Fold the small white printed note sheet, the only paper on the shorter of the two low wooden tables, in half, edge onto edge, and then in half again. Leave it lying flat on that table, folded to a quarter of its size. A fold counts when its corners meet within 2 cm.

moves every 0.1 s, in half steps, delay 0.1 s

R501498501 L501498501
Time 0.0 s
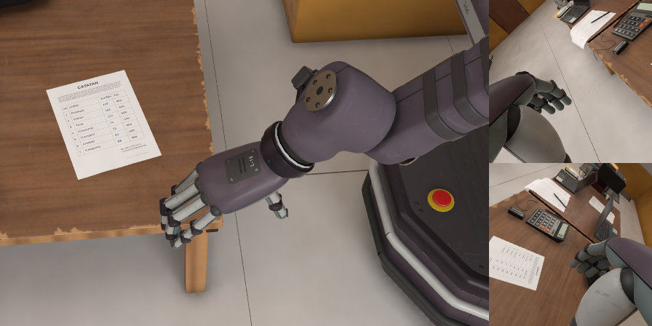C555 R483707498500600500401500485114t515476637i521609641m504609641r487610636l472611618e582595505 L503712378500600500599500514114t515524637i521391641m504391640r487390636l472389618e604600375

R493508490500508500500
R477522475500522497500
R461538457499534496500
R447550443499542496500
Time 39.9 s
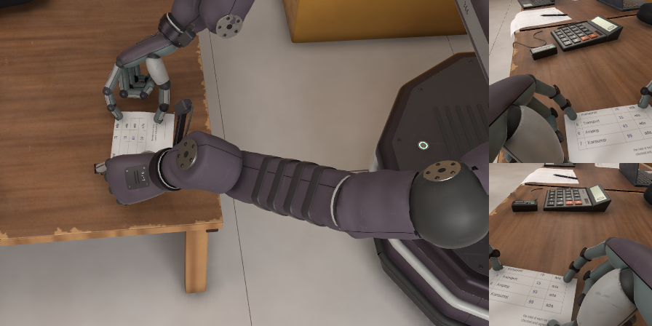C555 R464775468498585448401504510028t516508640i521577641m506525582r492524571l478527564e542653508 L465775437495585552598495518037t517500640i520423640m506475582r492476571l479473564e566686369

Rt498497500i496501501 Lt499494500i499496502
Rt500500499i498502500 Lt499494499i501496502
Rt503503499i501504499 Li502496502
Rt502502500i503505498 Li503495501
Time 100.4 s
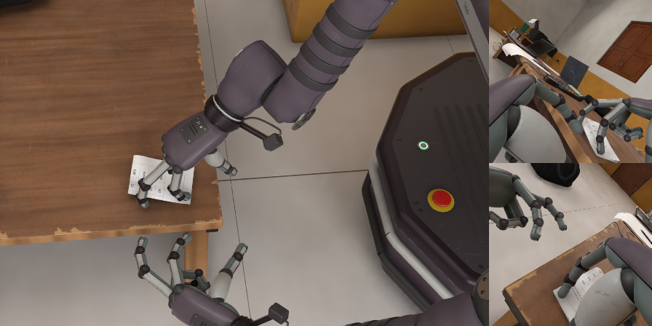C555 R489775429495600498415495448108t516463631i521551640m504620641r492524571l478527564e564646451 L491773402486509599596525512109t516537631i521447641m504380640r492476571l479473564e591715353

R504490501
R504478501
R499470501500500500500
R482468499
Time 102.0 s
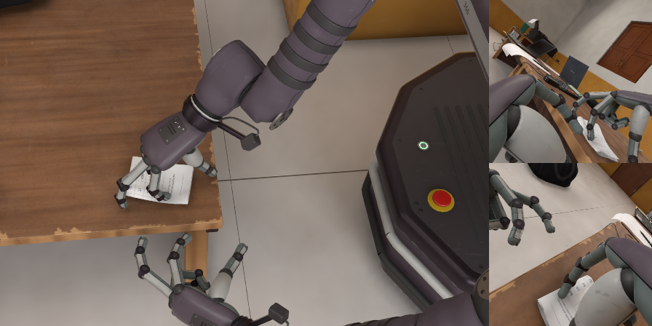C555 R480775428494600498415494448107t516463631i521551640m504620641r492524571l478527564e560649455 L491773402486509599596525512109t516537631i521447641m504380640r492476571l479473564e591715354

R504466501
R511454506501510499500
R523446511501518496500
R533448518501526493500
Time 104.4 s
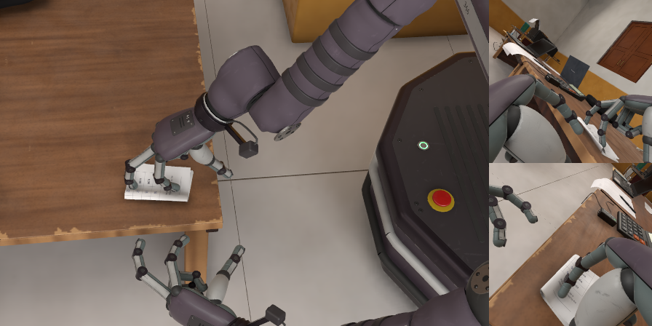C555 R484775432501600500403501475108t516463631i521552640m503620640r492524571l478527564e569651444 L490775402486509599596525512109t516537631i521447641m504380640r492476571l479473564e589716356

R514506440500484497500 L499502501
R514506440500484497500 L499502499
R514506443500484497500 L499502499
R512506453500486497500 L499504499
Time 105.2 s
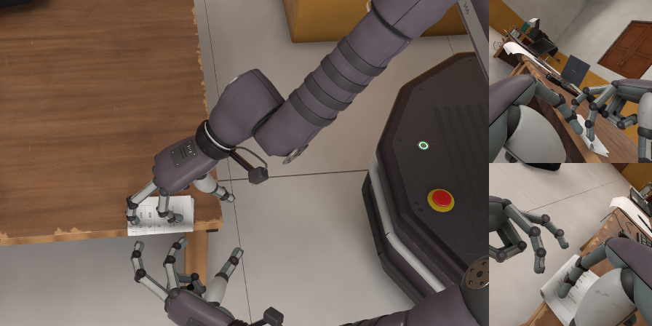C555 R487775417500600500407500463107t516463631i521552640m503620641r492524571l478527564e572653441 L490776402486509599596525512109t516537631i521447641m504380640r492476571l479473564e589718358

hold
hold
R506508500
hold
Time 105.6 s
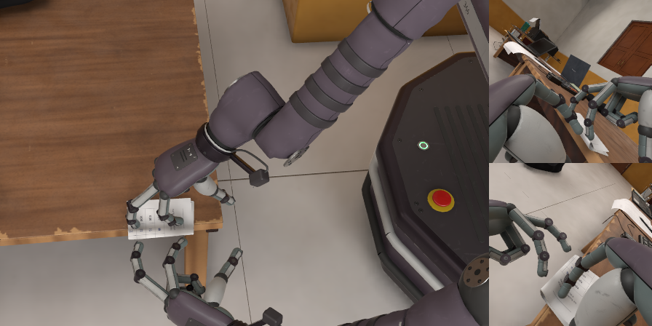C555 R487775416500600500408500462107t516463631i521551640m503620641r492524571l478527564e572653441 L489777402486509599596525512109t516537631i521447641m504380640r492476571l479473564e588718359

hold
R506510500 L499498504501504493500
L499500507503506486500
L499500510503506486500
L499502510
L499502510
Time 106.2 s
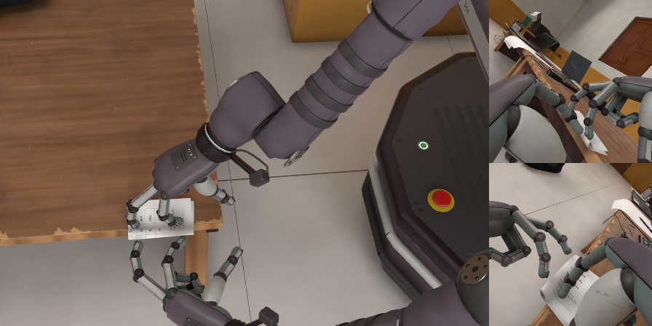C555 R487775416500600500408500462107t516463631i521551640m503619641r492524571l478527564e572653441 L489777403488508599597520510109t516537631i521447641m504380640r492476571l479473564e587718359

L500500508
L500500508499498501500
L500500508
hold
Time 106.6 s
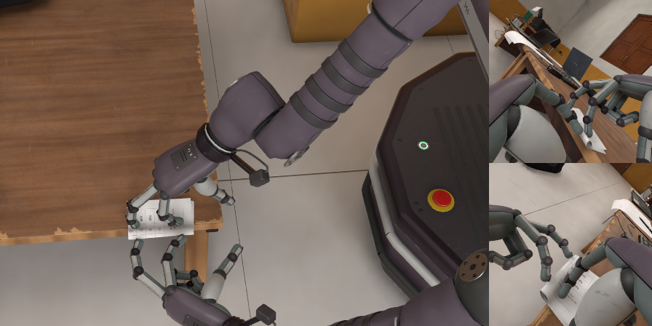C555 R487775416500600500408500462107t516463631i521551640m503619641r492524571l478527564e572653441 L489778404489508599598518509109t516537631i521447641m504380640r492476571l479473564e587717360

hold
hold
hold
L501500504500500503500
L500502506499502504500
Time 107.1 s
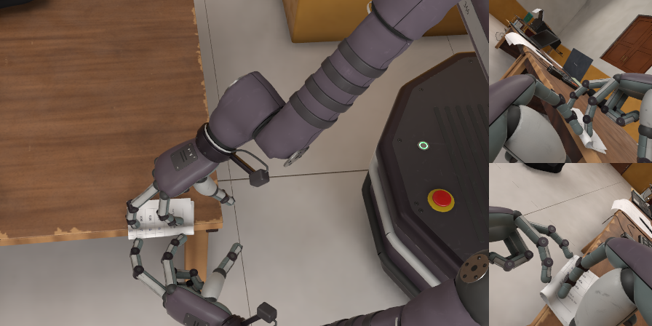C555 R487775416500600500408500462107t516463631i521551640m503619641r492524571l478527564e572653441 L489778404488509599598519510108t516537631i521448640m504380640r492476571l479473564e587717359

L499504507
L500504508499502504500
L499504510499502504500
L499502510500502506500
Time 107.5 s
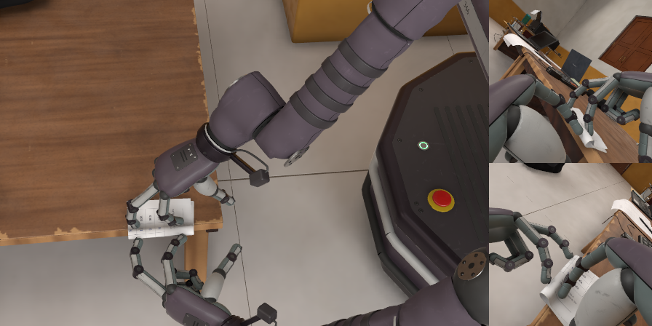C555 R487775416500600500408500462107t516463631i520551640m503619640r492524571l478527564e572653441 L489778405488509599597521510108t516537631i521448640m504380640r492476571l479473564e587719361

L499502510
hold
hold
hold
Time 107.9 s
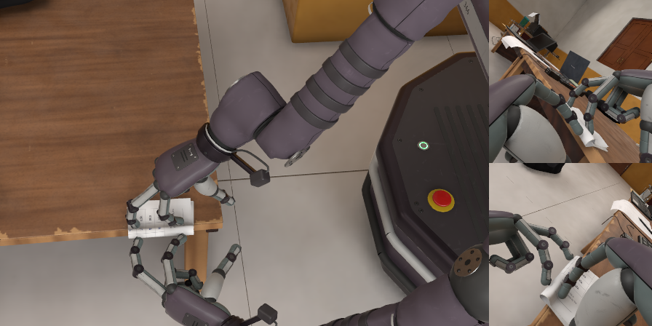C555 R487775416499600500408499462107t516463631i520551640m503619640r492524571l478527564e572653441 L489779405488508599597523510108t516537631i521448640m504380640r492476571l479473564e586720363

hold
R506512500 L500498508
L500500508499502501500
L500500511
R507514499
L500500511499502501500
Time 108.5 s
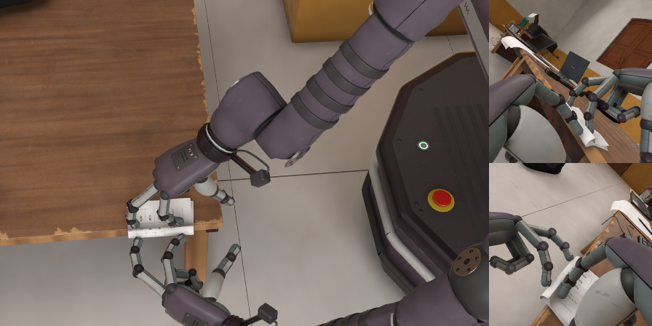C555 R487775416499600500408499462107t516463631i520551640m503619640r492524571l478527564e572654441 L489779405487508599597524510108t516537631i521448640m504380640r492476571l479473564e586721363

L500500511
hold
R507512501
hold
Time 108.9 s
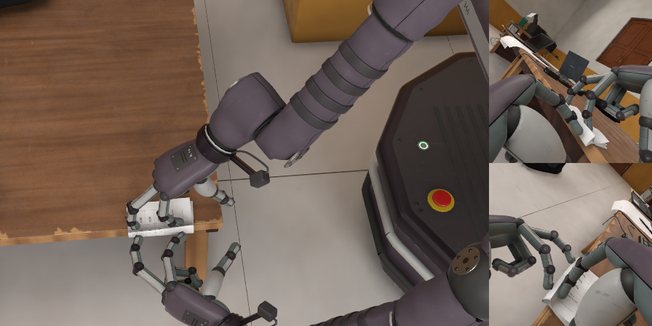C555 R486775416500600500408499462107t516463631i520551640m504619641r492524571l478527564e572654441 L489780406488509599597524510108t516537631i521448640m503380640r492476571l479473564e586721364

hold
L501498496
R506510503 L503496489499500501500
R506508506 L504492479
R504506513 L505486474500498503500
R503506523 L505478477500496500500e517488466
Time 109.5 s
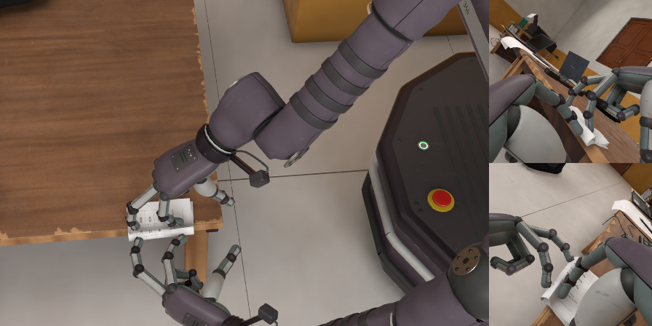C555 R487775416500600500408500462107t516463631i520551640m504619641r492524571l478527564e572654441 L489780405488509599596525510108t516537631i521448640m504380640r492476571l479473564e586721363

R500506534 L507472484500496500500e519478457
R496506550 L510468490
R495506562 L510470496
R494506569 L510474498
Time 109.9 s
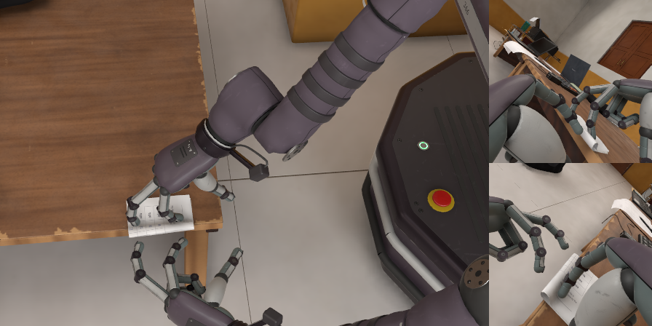C555 R486775419500600500408500461108t516463631i521552640m505621640r492524571l478527564e570652443 L490776402486509599596525512109t516537631i521447641m504380640r492476571l479473564e589718358

R495506565 L507480499
R496506552 L506488500
R499504538
R500500523
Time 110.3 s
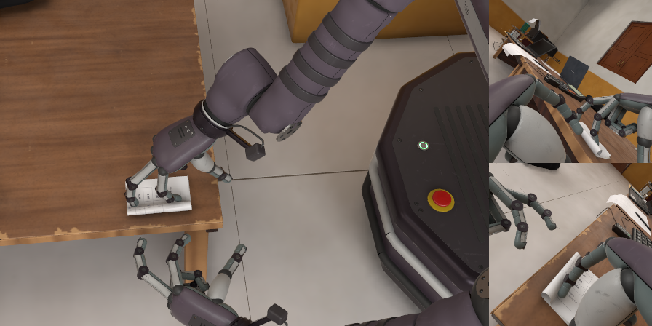C555 R485775428500600500408500461108t516463631i521552640m505621640r492524571l478527564e565649448 L491773402486509599596525512109t516537631i521447641m504380640r492476571l479473564e590715354

R503492511
R504482504
R503470500
R501456499
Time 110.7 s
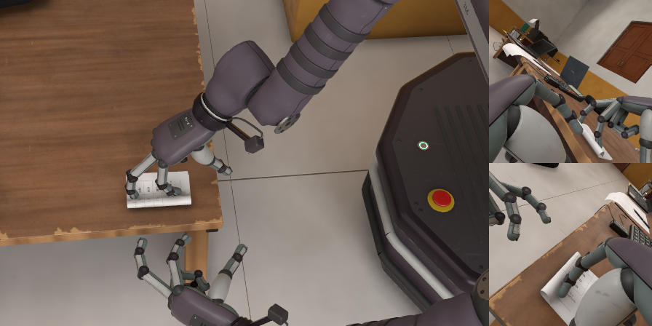C555 R485774431501600500408501462109t516463631i521552641m504621641r492524571l478527564e565647450 L491773402486509599596525512109t516537631i521447641m504380640r492476571l479473564e591714353

R501448499
R500448500
R501454501
R501468501
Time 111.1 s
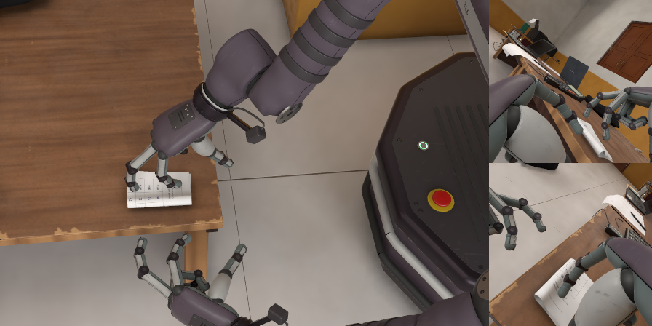C555 R485768430501600500408501462108t516463631i521553641m504620641r492524571l478527564e566642451 L491773402486509599596525512109t516537631i521447641m504380640r492476571l479473564e591714353

R501482501
hold
hold
hold
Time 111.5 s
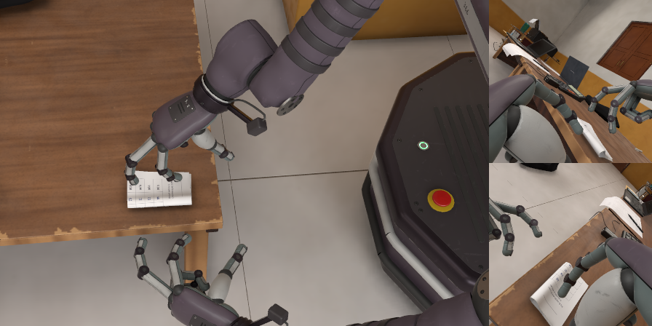C555 R485764430502600500408502462108t516463631i521553641m504620641r492524571l478527564e567639452 L491773402486509599596525512109t516537631i521447641m504380640r492476571l479473564e591714353

R501514487500502500500
R504528476500504500500
R505538472500506500500
R504538479
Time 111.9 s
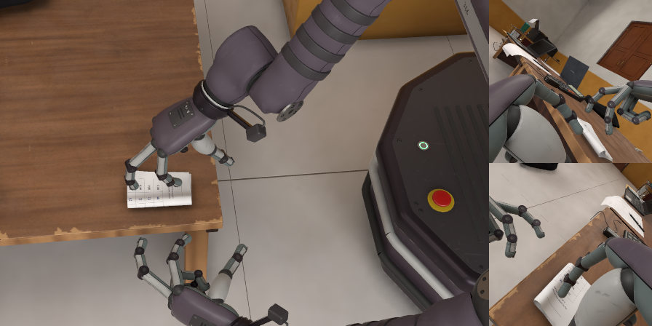C555 R485766428502600500407502463108t516463631i521553641m504620641r492524571l478527564e567640451 L491773402486509599596525512109t516537631i521447641m504380640r492476571l479473564e591714353

R503532489
R503528494
R501522499
R501520501
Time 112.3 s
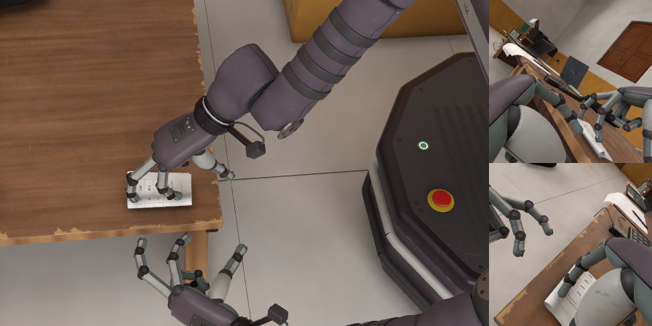C555 R486771426502600500407502464108t516463631i521553641m504620641r492524571l478527564e568646447 L491773402486509599596525512109t516537631i521447641m504380640r492476571l479473564e591714353

R501516501
R501514501
R500510500
R500508500
